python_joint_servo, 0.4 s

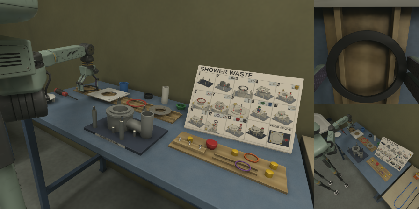R joints -65 96 87 59 86 96 95, 761 378 872, 0 0 -100, -100 0 0, 114. Torso joints 619. Base. Camera -6 -575 1252, 81 46 -37, 52 -85 7
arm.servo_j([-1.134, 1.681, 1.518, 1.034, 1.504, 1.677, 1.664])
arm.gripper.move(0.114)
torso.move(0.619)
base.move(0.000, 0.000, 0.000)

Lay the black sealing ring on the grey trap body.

arm.servo_j([-1.125, 1.712, 1.502, 1.011, 1.487, 1.707, 1.674])
arm.gripper.move(0.105)
